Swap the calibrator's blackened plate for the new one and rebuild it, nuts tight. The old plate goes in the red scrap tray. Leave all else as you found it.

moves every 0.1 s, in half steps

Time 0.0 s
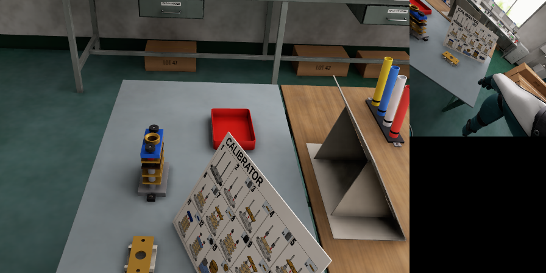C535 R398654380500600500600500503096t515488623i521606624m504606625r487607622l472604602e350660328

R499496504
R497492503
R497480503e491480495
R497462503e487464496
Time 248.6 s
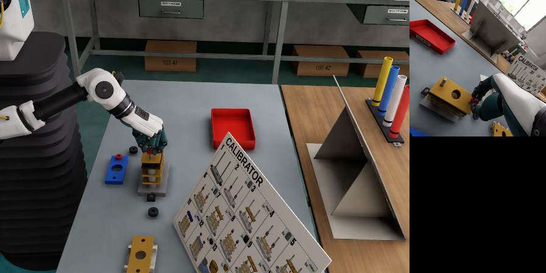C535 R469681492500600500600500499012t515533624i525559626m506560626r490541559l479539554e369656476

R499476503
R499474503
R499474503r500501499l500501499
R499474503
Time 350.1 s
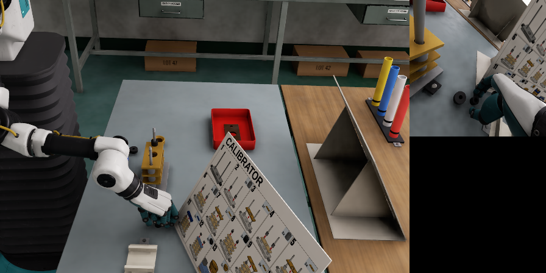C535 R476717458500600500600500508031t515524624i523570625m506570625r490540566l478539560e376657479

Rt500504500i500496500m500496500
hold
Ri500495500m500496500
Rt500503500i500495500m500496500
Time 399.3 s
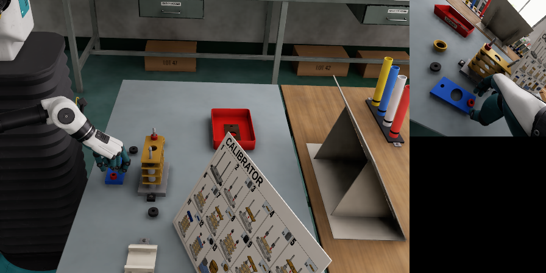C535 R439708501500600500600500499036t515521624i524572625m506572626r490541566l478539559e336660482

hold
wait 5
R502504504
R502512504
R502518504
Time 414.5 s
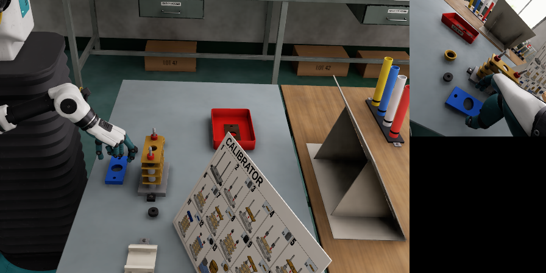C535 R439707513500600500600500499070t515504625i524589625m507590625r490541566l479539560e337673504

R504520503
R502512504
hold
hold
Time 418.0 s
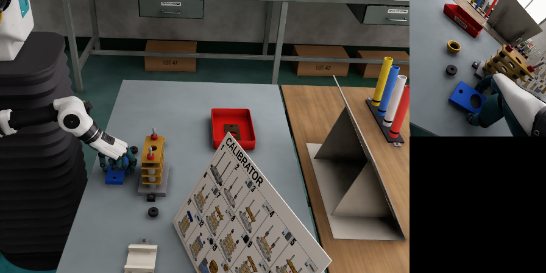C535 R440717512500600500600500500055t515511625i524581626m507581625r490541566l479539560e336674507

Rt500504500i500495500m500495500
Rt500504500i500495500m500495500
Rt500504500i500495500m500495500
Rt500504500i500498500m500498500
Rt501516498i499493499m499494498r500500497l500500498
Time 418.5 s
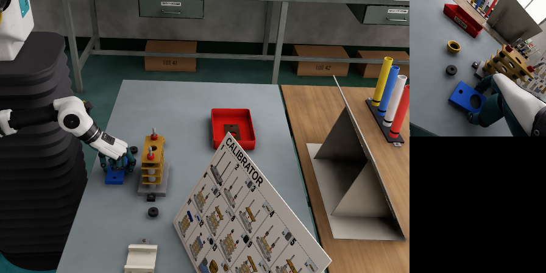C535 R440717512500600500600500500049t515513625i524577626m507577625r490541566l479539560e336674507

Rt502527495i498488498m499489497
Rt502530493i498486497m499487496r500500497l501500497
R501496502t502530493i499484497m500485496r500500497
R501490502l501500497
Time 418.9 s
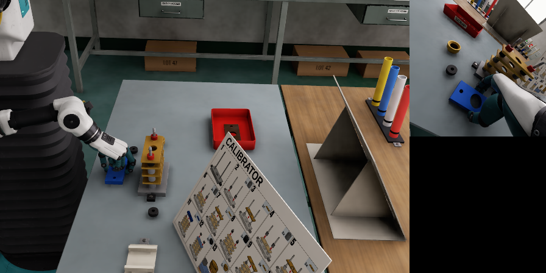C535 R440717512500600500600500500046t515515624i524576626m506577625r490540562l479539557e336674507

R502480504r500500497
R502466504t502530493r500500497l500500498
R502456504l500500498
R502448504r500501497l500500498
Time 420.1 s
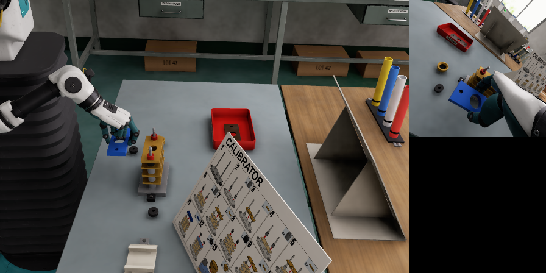C535 R445688512500600500600500500046t515515625i524576626m507576625r490542556l478541551e347670493

R532428502
R532428498
R533432495
R539448489
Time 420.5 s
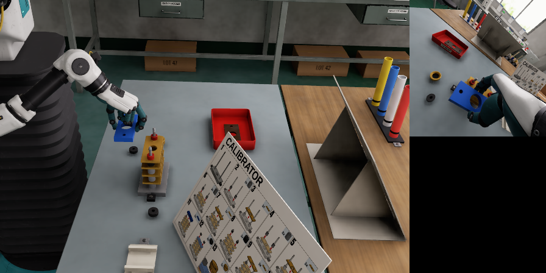C535 R451675511500600500600500500046t515515625i524576626m507576625r490542556l478541551e359666487

R546468484
R553484481
R555490480500502500500
R550496484
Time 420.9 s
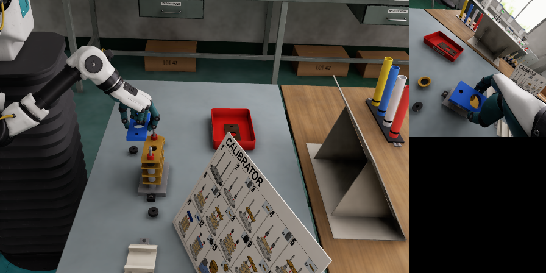C535 R460673507500600501600500500046t515515625i524576626m507576625r490542556l478541551e369664486

R544498485
R537502489
R528504493
R521506497
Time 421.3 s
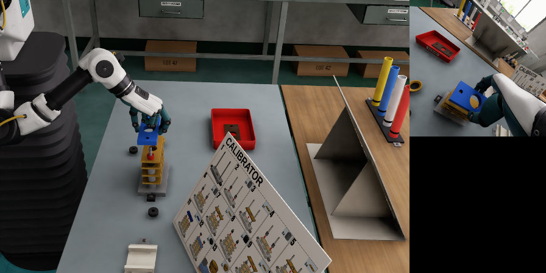C535 R468674504500600501600500499046t515515625i524576626m507576625r490542556l478541551e375665489

R516506497
hold
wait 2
R499496503
Rt504530493r500501499
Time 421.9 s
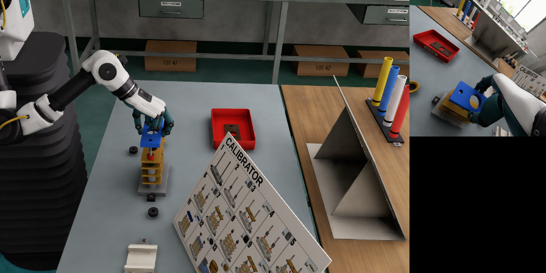C535 R469675503500600500600500499046t515515625i524576626m507576625r490542556l478541551e376666490

R499496503
hold
R497496504
hold
hold
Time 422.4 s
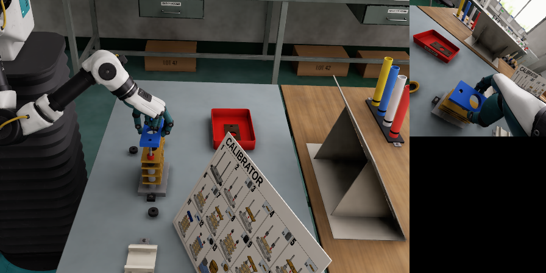C535 R469675503500600500600500499046t516515625i524576626m507576625r490543556l478541551e376666490

hold
hold
Rt501530492
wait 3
R499500503
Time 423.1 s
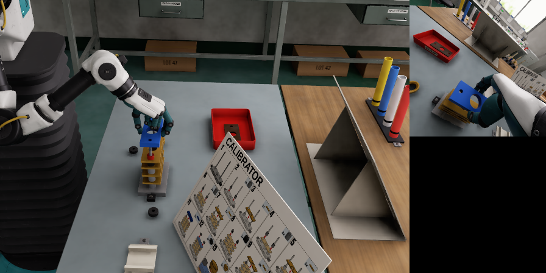C535 R469675503500600501600500499046t516515624i524576626m507576625r490543556l478541551e376666490

R499502503500498500500
R499506503
R499504503499498498500
R497506504499498498500
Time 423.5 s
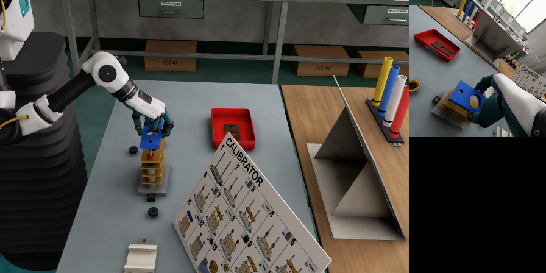C535 R469676503500600500600500500046t516515624i524576626m507576625r490543556l478541551e376666491

R496504502
R499504503
R499504503
R500504504
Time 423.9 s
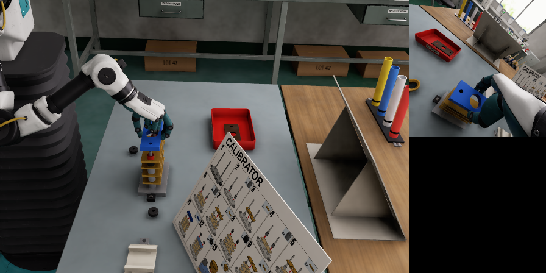C535 R469678503501600500600499501046t516515624i524576626m507576625r490543556l478541551e374666491

R499504503
hold
hold
hold
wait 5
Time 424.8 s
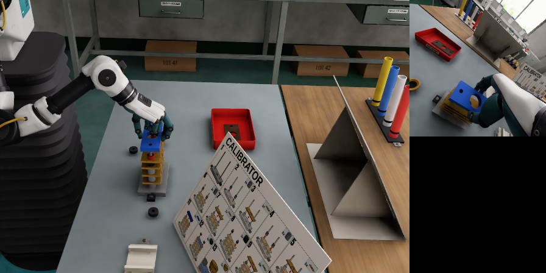C535 R469679503501600500600499501046t516515624i524576626m507576625r490543556l478541551e374667491

R499500503
R499506503
R499510503
R499510503
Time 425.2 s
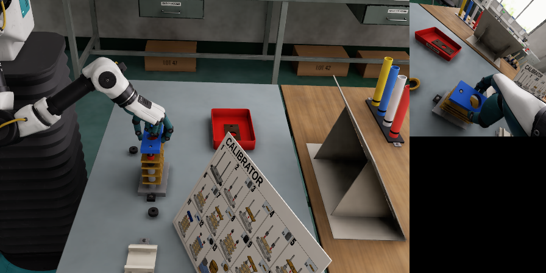C535 R469680504501600500600499501046t516515624i524576626m507576625r490543556l478541551e374667492

R500510500
R498512501
R498508501
R499504503
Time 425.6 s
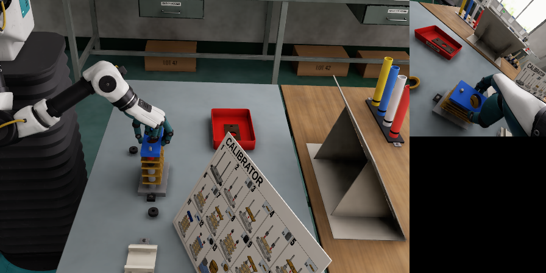C535 R469683503501600500600499501046t516515624i524576626m507576625r490543556l478541551e372668492

R499504503
hold
R499500503
hold
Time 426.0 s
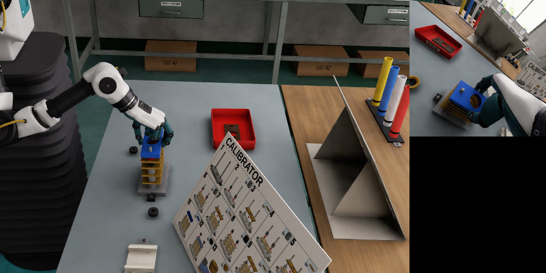C535 R469684503501600500600499501046t516515624i524576626m507576625r490543556l478541551e372668493

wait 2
Rt500515498i499492499m500493499
Rt499500500i500499500m500499500
Rt500498500i500502500m500502500
Rt500496500i500504500m500504500
Rt500491500i500510500m500510500r500499502l500499501
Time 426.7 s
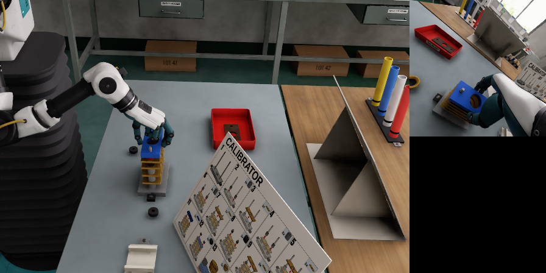C535 R469684503501600500600499501053t516511624i524580626m507580626r490543556l478541551e372668493

Rt500489500i500512500m500512500r500497503l500498505
Rt500493500m500508500r500498506
Ri500503500r500499504
Rt500501500l501500502
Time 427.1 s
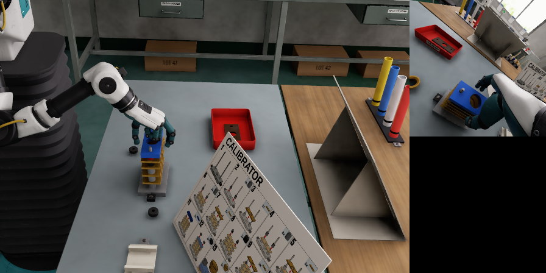C535 R469684503501600500600499501071t515503624i524590626m507589626r490540561l479539556e372668493

Rr500500502l501500502
hold
Rr500500502l500500502
Rr500500502l500500502
Rr500500502
Rr500500502
Rl500500501
R499488503500502500500
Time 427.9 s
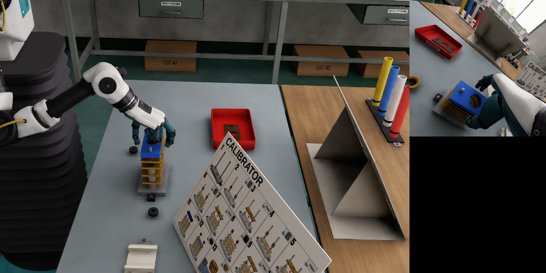C535 R469684503501600500600499501070t515504624i524590626m507589626r490540566l479539559e372668493

R499474503
R501458502
R499450503
R499462503
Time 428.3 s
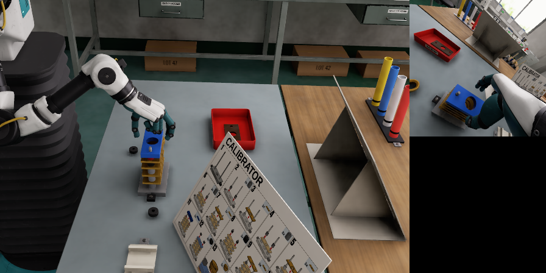C535 R469678503501600500600499500070t515504624i524589626m507589626r490540566l479539560e375666491

hold
hold
hold
R495488513500494500500t500506500i499496500m499494500
R490480525500486500500t500512500i499490500m499488500
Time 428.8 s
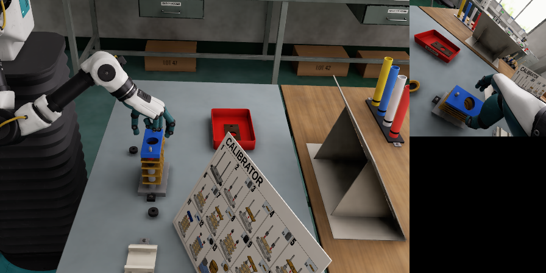C535 R469675504501600500600499501068t516505624i524589626m507588626r490540566l479539560e375666490

R483482542500476500500t499512500m500488500
R476490552498468501500t499504500i500491500m500495500
R471498559500464500500t500503500m500497500
R471500559500462500500t500501500i500499500
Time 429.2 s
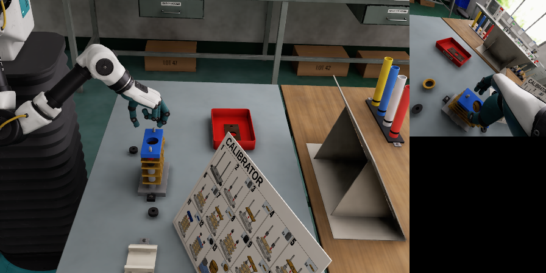C535 R465673513501600500598499520048t515515624i523577626m506578626r490540566l479539560e375667492

R471502554501462502500t501511499i500495499m500493498r500500499l500500498
R472500547501464502500t500503499i500497499m500498499r499500500l501500500
R472504543501464502500t500499500i500499500m500501500r500500501
R473504540500464500500t500496500i500502500r500500501l500500501
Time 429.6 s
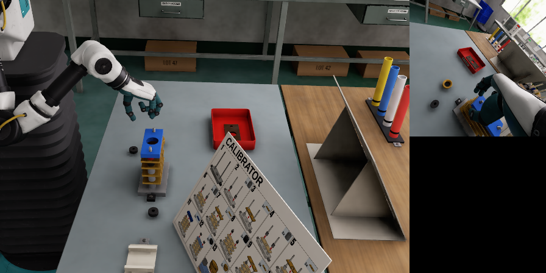C535 R459674522500600500590500544039t515520624i523574625m506574625r490540566l479539559e373668494

R473506540500462500500
R474506542500464500500
R475508539500464500500
R476514537500466500500
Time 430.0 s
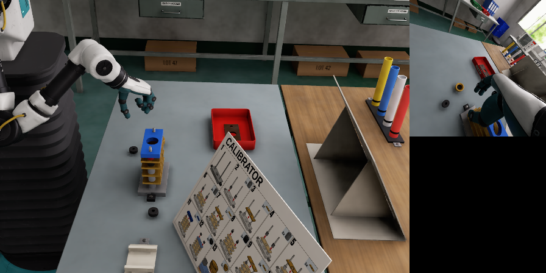C535 R454676529500600500576500565043t515518624i523576625m506576625r490540566l478539560e372670496

R478530533500474500500
R481548529501486502500
R486562520
R490568516
